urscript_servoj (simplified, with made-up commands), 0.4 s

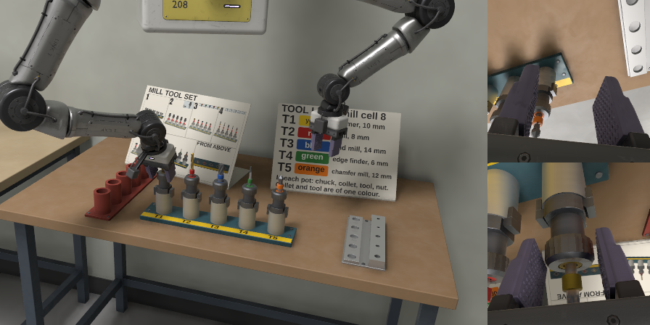R joints 14 35 -113 116 16 -60 138, -51 -89 140, -33 24 -91, -58 -81 0, 46. L joints 37 81 -126 136 2 -53 34, 59 360 239, 0 0 -100, 87 50 0, 50. Torso joints 703. Base. Camera 1295 -259 736, -89 27 -38, 27 96 6
right: servoj([0.2382, 0.6143, -1.9658, 2.0224, 0.2809, -1.0410, 2.4110])
right: rq_move(129)
left: servoj([0.6445, 1.4162, -2.1942, 2.3698, 0.0322, -0.9206, 0.5923])
left: rq_move(119)
set_torso([0.703])
set_base([0.000, 0.000, 0.0000])

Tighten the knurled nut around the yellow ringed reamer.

right: servoj([0.4547, 0.3831, -2.1864, 1.9696, 0.5541, -1.2233, 1.9551])
right: rq_move(119)
left: servoj([0.6439, 1.4159, -2.1944, 2.3714, 0.0313, -0.9222, 0.5929])
